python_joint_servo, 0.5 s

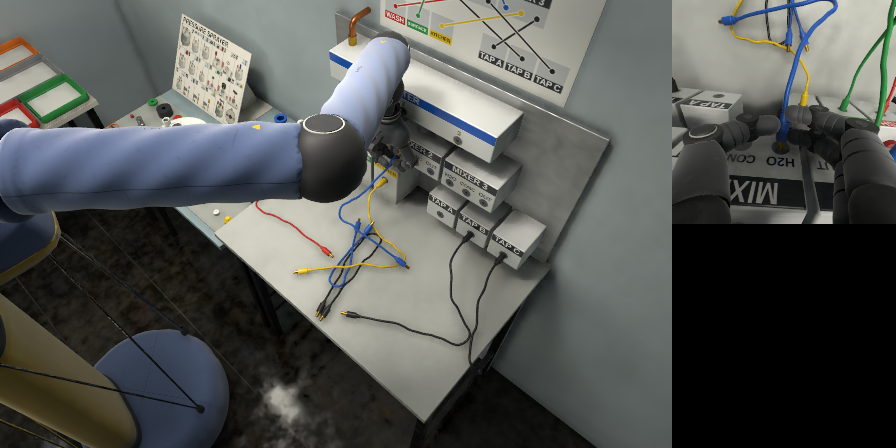R joints 86 41 -102 79 -69 -4 29, 907 -339 1018, 12 2 -99, -16 99 0, 6, tips 0 -16 158, 15 10 160, -15 14 160. Torso joints 921. Base. Camera 255 -969 1961, 35 49 -80, 76 -64 -6
arm.servo_j([1.499, 0.713, -1.773, 1.383, -1.208, -0.074, 0.510])
arm.gripper.move(0.006)
arm.move_thumb(0.000, -0.016, 0.158)
arm.move_index(0.015, 0.010, 0.160)
arm.move_middle(-0.015, 0.014, 0.160)
torso.move(0.921)
base.move(0.000, 0.000, 0.000)

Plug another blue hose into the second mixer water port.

arm.servo_j([1.502, 0.712, -1.771, 1.381, -1.211, -0.072, 0.509])
arm.gripper.move(0.000)
arm.move_thumb(0.000, -0.009, 0.154)
arm.move_index(0.015, 0.003, 0.156)
arm.move_middle(-0.015, 0.007, 0.157)
